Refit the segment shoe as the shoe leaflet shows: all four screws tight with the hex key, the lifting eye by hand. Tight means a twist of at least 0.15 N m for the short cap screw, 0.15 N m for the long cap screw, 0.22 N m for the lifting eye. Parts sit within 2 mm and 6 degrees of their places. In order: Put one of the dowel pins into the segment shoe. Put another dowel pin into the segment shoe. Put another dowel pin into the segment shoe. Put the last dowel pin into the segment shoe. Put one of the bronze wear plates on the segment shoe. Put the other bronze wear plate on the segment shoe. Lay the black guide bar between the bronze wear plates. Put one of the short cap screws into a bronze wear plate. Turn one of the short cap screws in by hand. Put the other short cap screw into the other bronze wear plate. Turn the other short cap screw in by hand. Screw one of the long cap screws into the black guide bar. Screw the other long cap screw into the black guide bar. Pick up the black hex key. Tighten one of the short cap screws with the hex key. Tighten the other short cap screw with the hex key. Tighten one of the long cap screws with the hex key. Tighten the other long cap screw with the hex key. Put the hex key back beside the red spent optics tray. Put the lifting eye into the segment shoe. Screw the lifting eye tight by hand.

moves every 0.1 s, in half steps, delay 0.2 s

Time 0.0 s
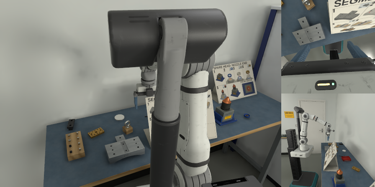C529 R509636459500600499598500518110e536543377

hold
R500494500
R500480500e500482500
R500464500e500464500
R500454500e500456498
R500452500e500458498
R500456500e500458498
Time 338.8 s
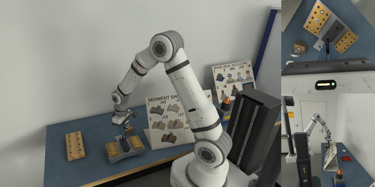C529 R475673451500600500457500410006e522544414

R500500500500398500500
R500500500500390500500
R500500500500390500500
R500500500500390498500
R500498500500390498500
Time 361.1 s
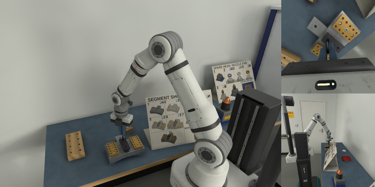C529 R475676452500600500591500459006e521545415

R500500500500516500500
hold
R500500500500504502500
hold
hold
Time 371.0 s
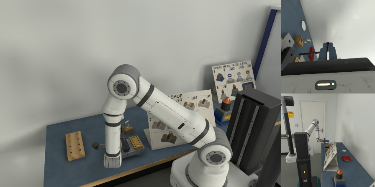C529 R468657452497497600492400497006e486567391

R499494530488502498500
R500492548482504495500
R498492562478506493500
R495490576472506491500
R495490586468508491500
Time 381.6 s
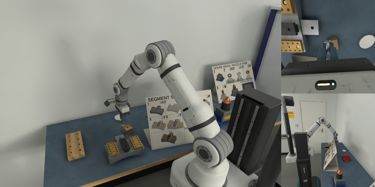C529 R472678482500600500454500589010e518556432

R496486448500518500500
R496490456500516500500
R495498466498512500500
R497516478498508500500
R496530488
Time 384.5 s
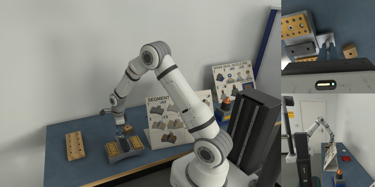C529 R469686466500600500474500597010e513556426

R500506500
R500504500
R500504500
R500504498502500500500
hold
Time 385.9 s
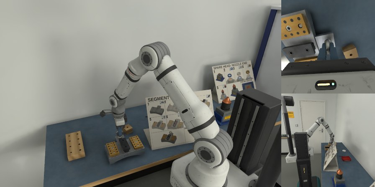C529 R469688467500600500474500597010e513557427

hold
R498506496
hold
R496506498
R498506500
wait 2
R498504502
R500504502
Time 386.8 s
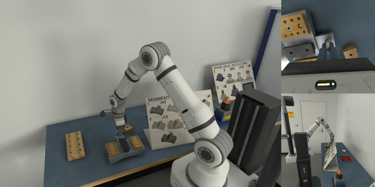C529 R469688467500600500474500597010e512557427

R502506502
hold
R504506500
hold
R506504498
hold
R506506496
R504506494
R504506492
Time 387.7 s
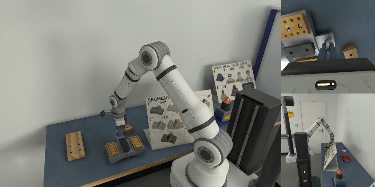C529 R469688467500600500474500597010e513557427

hold
R502506492
R500506492
R500506494
R498506498
R498508500
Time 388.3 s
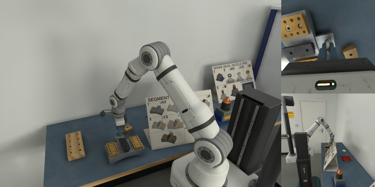C529 R469688467500600501474499597010e513557427

R500506502
R500506504
hold
R502506504
hold
R500506504
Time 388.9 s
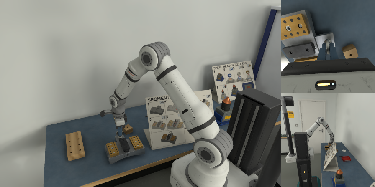C529 R469688467500600500474500597010e512557427

R498506506
R498504508
hold
R498506512
R500500502
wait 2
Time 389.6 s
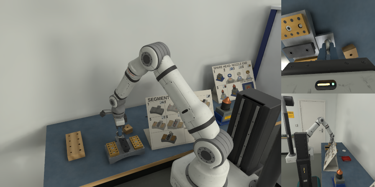C529 R469688467500600500474500597010e512557427

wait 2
R500502502
R500502502500504500500
R500504502500520500500
R500504502500540500500
R500504502500572500500
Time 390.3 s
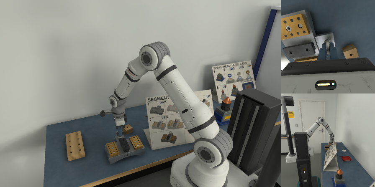C529 R469688467500600500474500597010e512557427

R500504502500598500500
R500504502500610502500
R498504502500612502500
R498502502500612502500
R498502502500612502500
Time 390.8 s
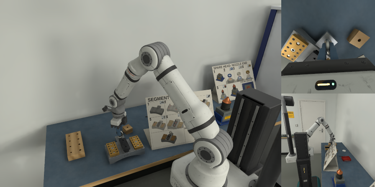C529 R469688467500600500533500594010e512557427

R498502502500612502500
R498502502500614502500
R498502502500614502500
R500502502500612502500
R500502502500612502500
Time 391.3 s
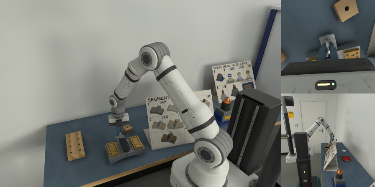C529 R469688466501600500600499508010e512557427

R500502502500612502500
R500502502500612502500
R500502502500614502500
R500502502500614502500
R500502502500612502500
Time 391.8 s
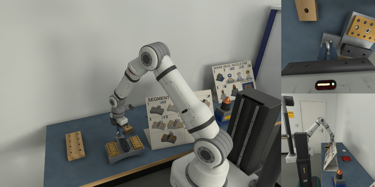C529 R469688466500600500558500418010e512557427

R500502502500612502500
R500502502500606502500
R500502502500568502500
hold
hold
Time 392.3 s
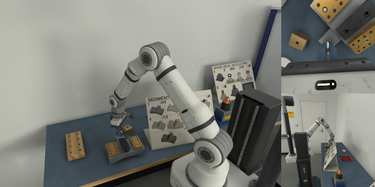C529 R469688467501600500460500408010e512557427

hold
R500500500500500500500
hold
hold
hold
R500500502500500500521
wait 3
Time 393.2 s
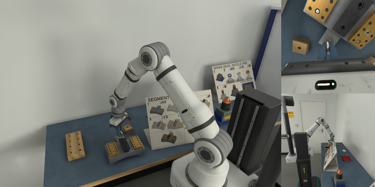C529 R469688467501600500451500413010e512557427

R500500500
R500500500502500502500
R500500500502484502525
R500500500500444500500
R500500500500412498500
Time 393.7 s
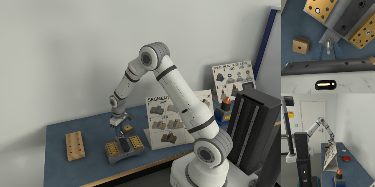C529 R469688467500600501452500412035e512557427

R500500500500398498500
R500500500500396500500
R500500500500396500500
R500500500500396500500
R500500500500396500500
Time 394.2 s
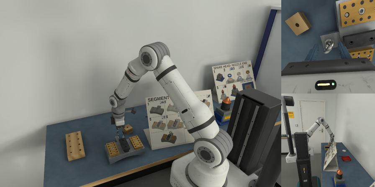C529 R469688467500600500534500406056e512557427

R500500500500396500500
R500500500500396500500
R500500500502396498500
R500500500502396498500
R500498500500396500500
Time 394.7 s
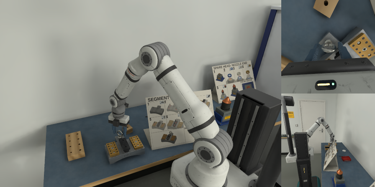C529 R469688467500600500594500466056e512557427

R500498500500396500500
R500500500500396500500
R500500500500396498500
R500500500500398498500
R500500500500396500500
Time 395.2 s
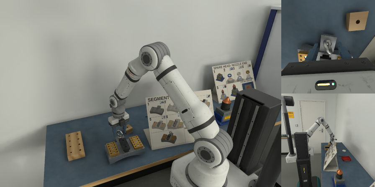C529 R469688467500600500575500567056e512557427

R500500500500396500500
R500500500502396500500
R500500500502396500500
R500500498500396498500
R500500500500396498500
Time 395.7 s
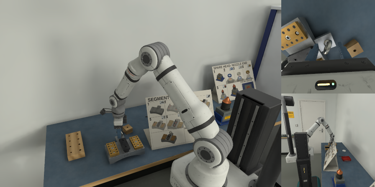C529 R469688467500600500496500600056e512557427

R500500500500396500500
R502498500500396500500
R502498500502396500500
R500500500502396500500
R498500500500396500500
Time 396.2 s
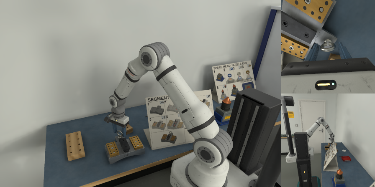C529 R469688467500600500415500553056e512557427

R498500500500396500487
R500500500500398500500
R502500500500414500500
R500500500500452500500
R500500500
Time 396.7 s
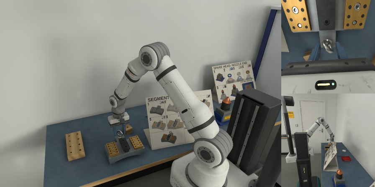C529 R469688467500600500412500452043e512557427

hold
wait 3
R500498500
R502498502500500500460
R502498502500500500460
R500500500500500500460
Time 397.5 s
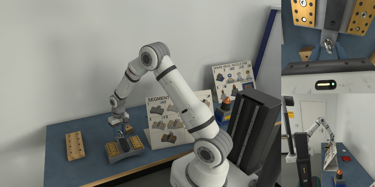C529 R469688467500600500419500441043e512557427

R500500498500500500464
hold
hold
hold
hold
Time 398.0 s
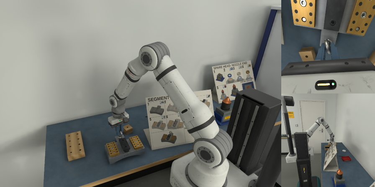C529 R469688467500600500419500441010e513557427

R502500502
hold
R502502502500506500500
R502502502500542500500
R502502502500582500500
R502502502500602500500
R502502502500606500500
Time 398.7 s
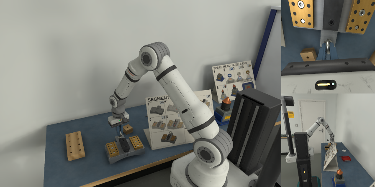C529 R469688467500600500412500452010e512557427

R502502502500606500500
R500502502498606500500
R500502502498606500500
R500502502500606500500
R500502502500606502500
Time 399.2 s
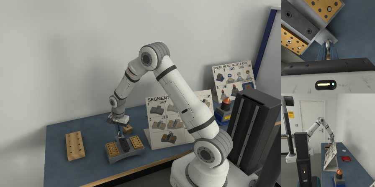C529 R469688467500600500410500544010e512557427

R500502502498606502500
R500502502498606502500
R500502502498606502500
R500500502500606502500
R500500504500606502500
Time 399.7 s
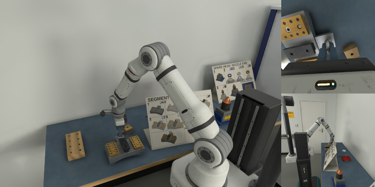C529 R469688467500600500487500599010e512557427

R500500504500606502500
R500500504500606502500
R500500504500604502500
R500500504500604502500
R500500504500606502500
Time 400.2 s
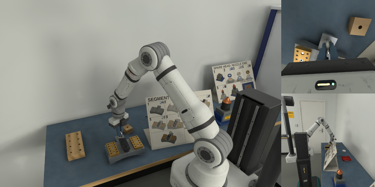C529 R469688466500600500575500566010e512557427

R500500504500606502500
R500500504500606502500
R500500504500606502500
R500500504500606502500
R502500504500606502500
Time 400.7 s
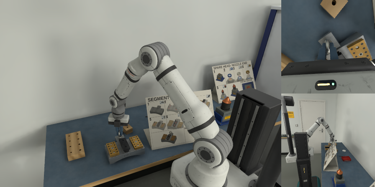C529 R469688466500600500597500475010e512557427

R502500504500606502500
R502500504500606502500
R502500504500606502500
R502500504500606502500
R502500504500606502500
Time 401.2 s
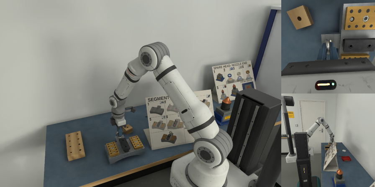C529 R469688466500600500533500406010e512557427

R502500502500598502500
R502500502500562502500
R502500502500524502500
hold
hold
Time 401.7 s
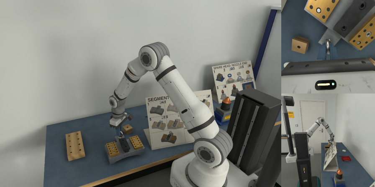C529 R469688467500600500454501411010e512557427

R502500502500500502521
hold
hold
hold
hold
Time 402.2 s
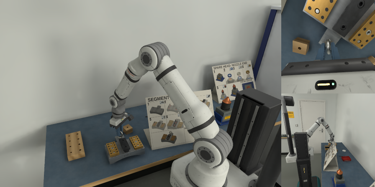C529 R469688467500600500450500413016e512557427

hold
R500498500500478500525
R500498500500436500500
R500500500502406500500
R500500500502396500500
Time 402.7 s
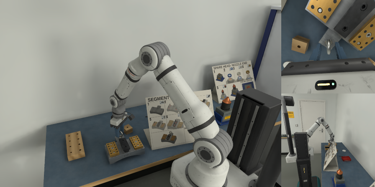C529 R469688467499600500461500408044e513557427

R500500500500396498500
R500500500500396498500
R500500500500396500500
R500500500500396500500
R500500500500396500500
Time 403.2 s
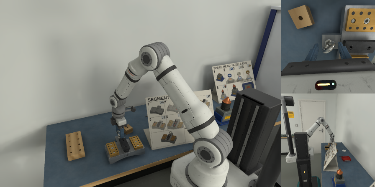C529 R469688467500600500554500416056e512557427

R500500500500396500500
R500498500502396500500
R500498500502396500500
R500500500500396500500
R500500500500396500500
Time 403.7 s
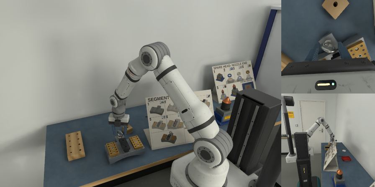C529 R469688467499600500600501498056e513557427

R500500500500396500500
R500500500502396500500
R500500500502396500500
R500500500500396498500
R500500500500396498500
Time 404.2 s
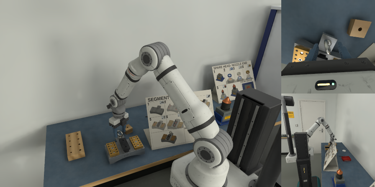C529 R469688467499600499565501576056e513557428

R500500500502396500500
R502500498502396500500
R502498498500396500500
R500500500500396500500
R500500502502398500500
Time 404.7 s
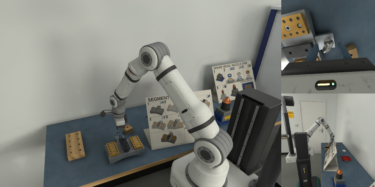C529 R469688467500600500464500593056e512557427

R500500500502398500500
R500498500500396500500
R500500500500396500500
R500500500502396500500
R500500500502396500487
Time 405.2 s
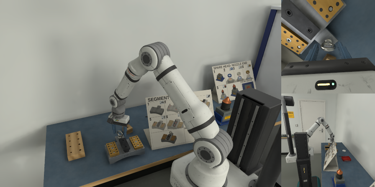C529 R469688467500600500405500532056e512557427

R500498500500396500500
R500500502500420500500
R500500502500460500500
R500500500
hold
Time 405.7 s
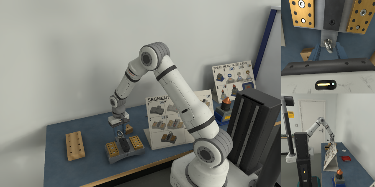C529 R469688467500600500418500443043e513557427

hold
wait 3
R498500498502500500460
R498500498502500500460
R500500500500500500460
R502500500500500500460
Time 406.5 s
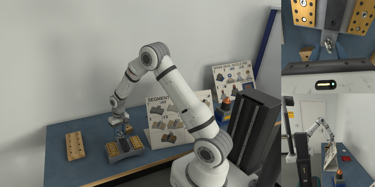C529 R469688467500600501419500441043e512557427

hold
hold
hold
hold
hold
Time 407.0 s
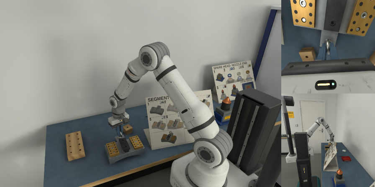C529 R469689467500600501419500441010e512557427

R500500502
R500502502500508500500
R500502502498544500500
R500502502498582500500
R500502502498600500500
R500502502498606500500
R500502502498606500500
